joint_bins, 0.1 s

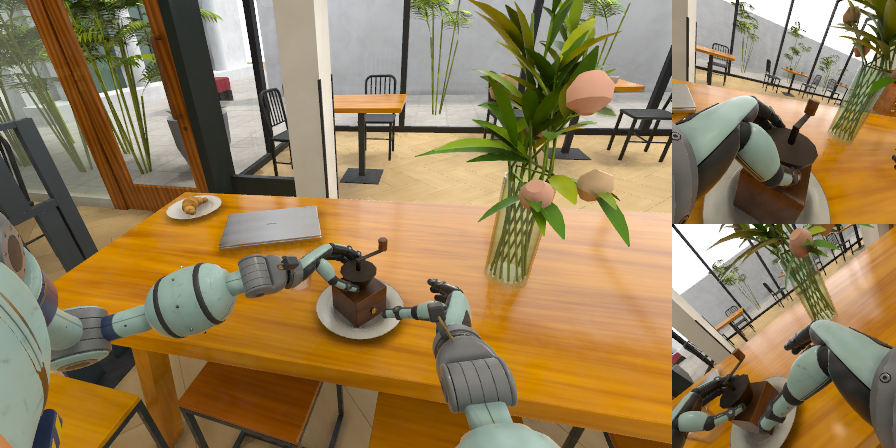R joints 47 13 -63 88 -143 29 -95, 569 178 147, -9 91 -40, 100 10 0, 96, tips 15 -12 123, 21 104 125, 4 106 125, -13 107 121. L joints -9 37 -1 119 3 -39 92, 550 335 104, 68 -45 -57, -66 -72 -22, 59, tips 15 -14 124, 20 -94 125, 3 -82 125, -12 -82 121. Torso joints 379. Camera 247 -145 561, 42 76 -50, 86 -50 -5

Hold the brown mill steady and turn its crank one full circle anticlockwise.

128 128 128 128 128 128 128 255 128 128 128 128 128 128 128 128 128 128 128 128 128 128 128 128 128 128 128 116 128 128 128 128 128 128 128 128 128 128 128 128 128
